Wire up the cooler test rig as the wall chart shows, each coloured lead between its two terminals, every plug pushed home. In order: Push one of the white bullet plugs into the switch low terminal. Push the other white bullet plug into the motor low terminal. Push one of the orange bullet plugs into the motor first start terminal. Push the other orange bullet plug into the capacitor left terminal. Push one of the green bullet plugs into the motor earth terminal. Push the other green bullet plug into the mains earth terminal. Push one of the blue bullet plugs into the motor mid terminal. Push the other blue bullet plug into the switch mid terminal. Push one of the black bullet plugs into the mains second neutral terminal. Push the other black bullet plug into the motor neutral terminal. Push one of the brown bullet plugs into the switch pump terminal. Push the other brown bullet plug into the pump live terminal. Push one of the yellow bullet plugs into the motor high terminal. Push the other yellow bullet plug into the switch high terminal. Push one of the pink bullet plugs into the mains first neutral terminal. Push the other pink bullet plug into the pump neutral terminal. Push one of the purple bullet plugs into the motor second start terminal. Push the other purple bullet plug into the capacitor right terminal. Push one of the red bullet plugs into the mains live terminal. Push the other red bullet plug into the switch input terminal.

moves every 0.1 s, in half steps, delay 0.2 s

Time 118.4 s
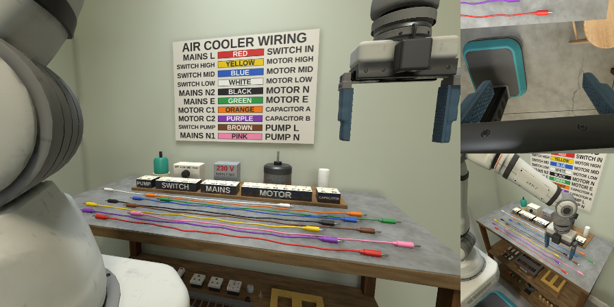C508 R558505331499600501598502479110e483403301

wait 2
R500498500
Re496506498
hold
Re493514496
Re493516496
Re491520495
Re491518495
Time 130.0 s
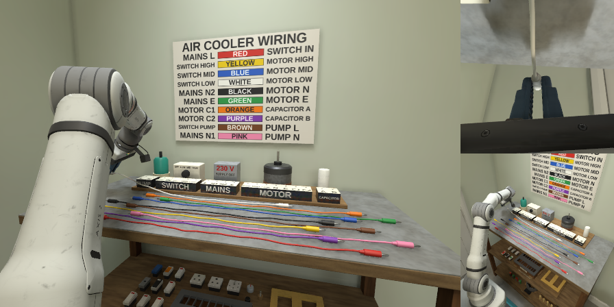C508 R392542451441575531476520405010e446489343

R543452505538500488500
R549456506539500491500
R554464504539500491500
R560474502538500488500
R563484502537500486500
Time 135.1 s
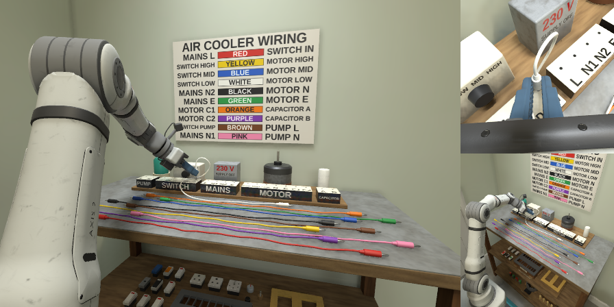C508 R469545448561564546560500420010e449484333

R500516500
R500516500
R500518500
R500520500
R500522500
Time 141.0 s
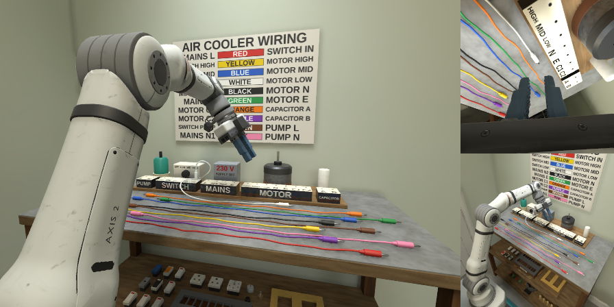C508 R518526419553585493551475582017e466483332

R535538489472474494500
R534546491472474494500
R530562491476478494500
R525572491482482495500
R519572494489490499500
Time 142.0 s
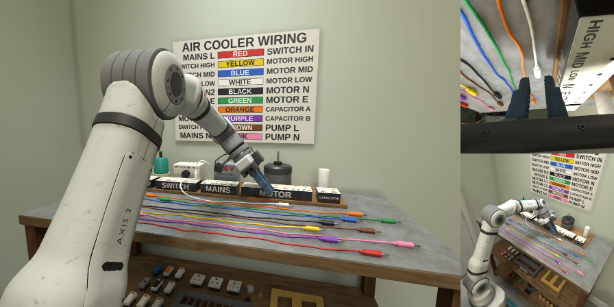C508 R532550415562577483524502597017e470486337

hold
R516508495
R533518493
R541526490
R534526491
R526524493
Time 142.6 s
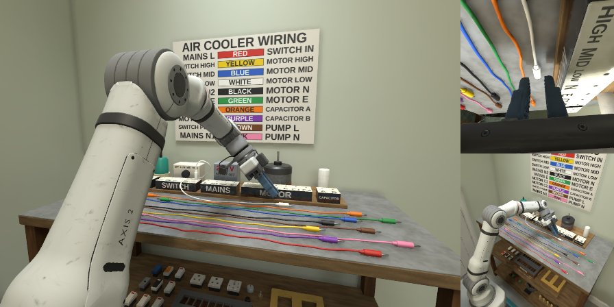C508 R536552414562577484524502597017e472486337

R516520495
R508514498
R503510499
R500506500
hold
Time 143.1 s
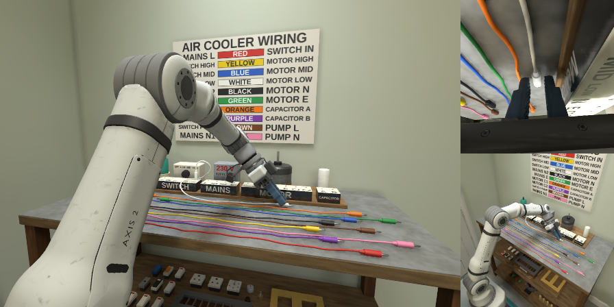C508 R541558413562577484524502597017e474487338

hold
R500498500501500498483
hold
hold
R500500500
hold
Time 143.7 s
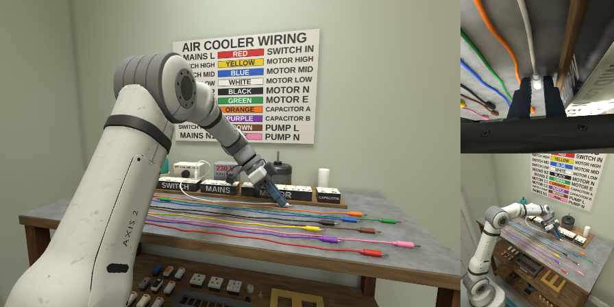C508 R541558413562577484524501597011e474487338

hold
R500472500
R500446500505500498500
R500426500518500496500
R498424504528500494500
R498428508534500491500
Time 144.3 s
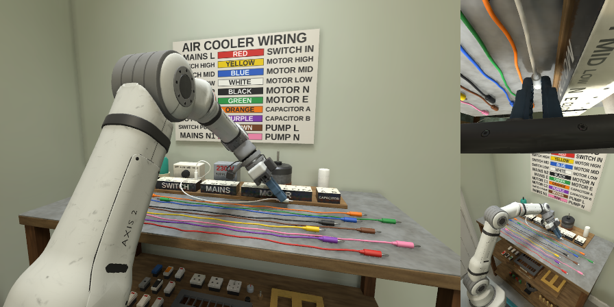C508 R541553413562577485524500597010e474486337

R499438511537500490500
R498446512539500491500
R497446514539500491500
R493450517540498489500
R493456517540498489500
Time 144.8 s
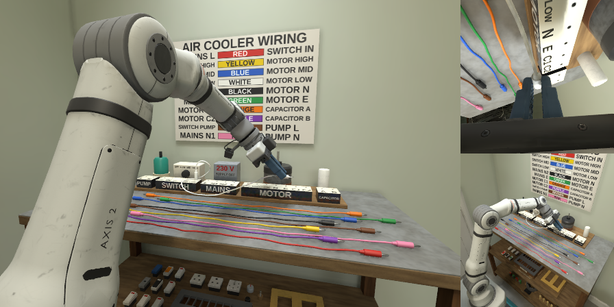C508 R541536415568573507523470593010e469480324

R493466517539500491500
R493474517538500493500
R493484517539500496500
R492490516541500499500
R492498516540502505500
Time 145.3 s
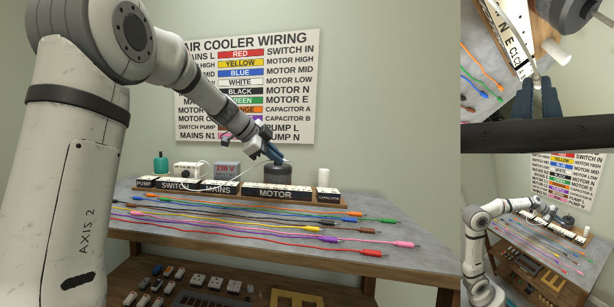C508 R539526419573561531519439577010e466477315

R492500514537502511500
R493500512535504516500
R494498511534504521500
R493498510533504524500
R493500510529506527500
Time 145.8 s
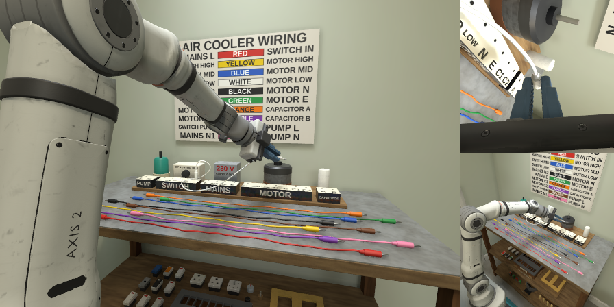C508 R537526423571551548525418551010e464476310

R493500510525506529500
R493500510522506532500
R494498508518504534500
R493498510514502537500
R493500510512500538500
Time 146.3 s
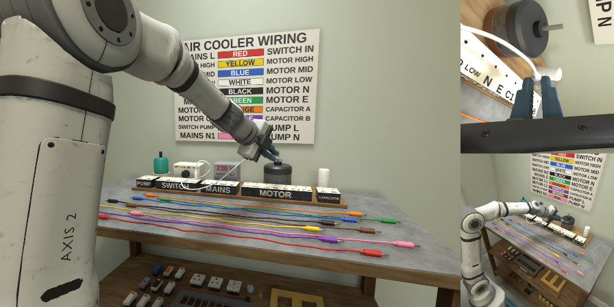C508 R535526425561554558547417528010e465475308

R491500509511500540500
R491500509509500539500
R491498509509498539500
R491500509509496539500
R492500507510494541500
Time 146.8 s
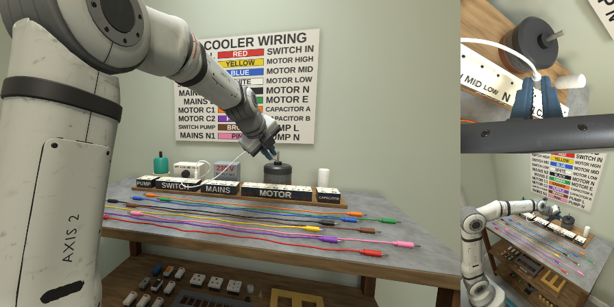C508 R533526428541565564573434519010e467476309

R494500508508492540500
R495500509507488538500
R495500509507486538500
R495498509507486538500
R496498507505486537500
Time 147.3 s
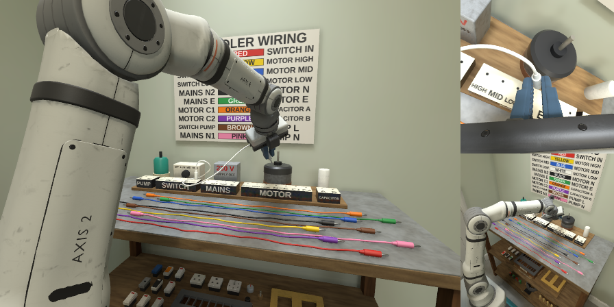C508 R531526430514570570590461521010e472477312

R496500507504484536500
R499510506502480535500
R500522504501478532500
R500544500500478521500
R498560499500480509500
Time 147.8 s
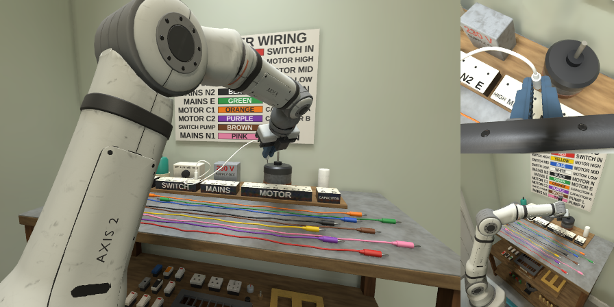C508 R531526432481567572594491533010e481481319

R498564499500488504500
R500554500499496502500
R501528498
R500510500
hold
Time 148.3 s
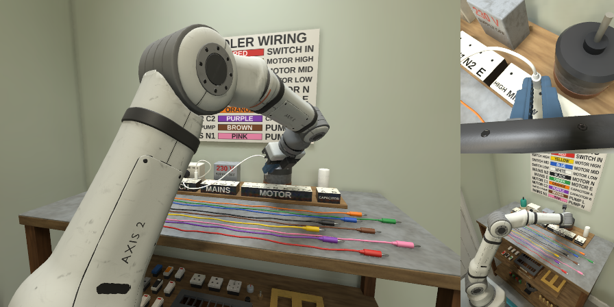C508 R531540432465564569589500545010e489485325

R500500500
hold
R500502500
R504506502
R503510504
R503512504
R499512502
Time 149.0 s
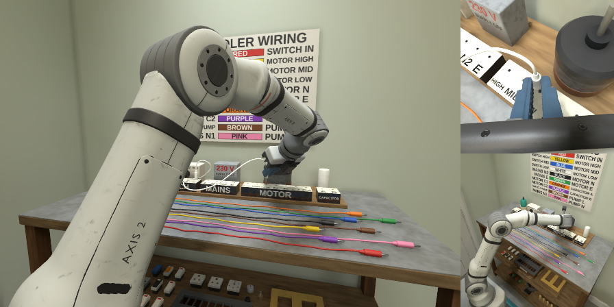C508 R531542432465564568589500545010e489485325

R500512500
R500510500
R500512500
R500516500
R499520502
